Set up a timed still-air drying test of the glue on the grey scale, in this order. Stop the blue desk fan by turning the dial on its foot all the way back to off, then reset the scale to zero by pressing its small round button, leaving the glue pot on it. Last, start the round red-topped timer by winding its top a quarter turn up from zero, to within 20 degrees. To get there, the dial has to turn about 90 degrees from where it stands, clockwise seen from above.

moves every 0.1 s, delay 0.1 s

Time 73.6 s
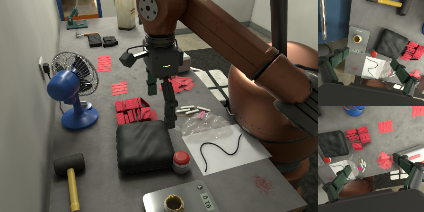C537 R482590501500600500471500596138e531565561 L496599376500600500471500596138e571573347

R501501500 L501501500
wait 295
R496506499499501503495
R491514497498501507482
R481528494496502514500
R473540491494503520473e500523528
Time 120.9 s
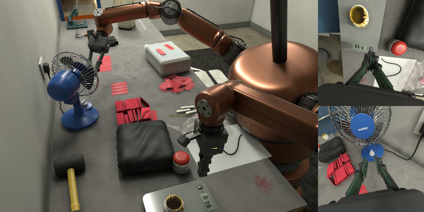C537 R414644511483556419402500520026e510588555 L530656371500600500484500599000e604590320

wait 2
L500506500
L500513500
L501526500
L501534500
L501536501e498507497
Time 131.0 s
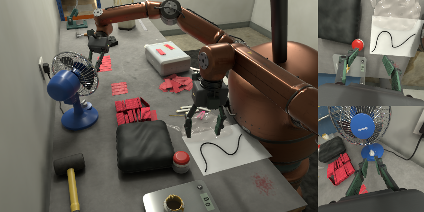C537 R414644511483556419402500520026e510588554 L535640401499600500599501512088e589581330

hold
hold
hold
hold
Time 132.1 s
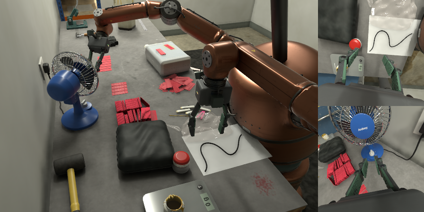C537 R414645511483556419402500520026e510588554 L536640401500600500599500512088e589581330

hold
hold
hold
hold
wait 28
done
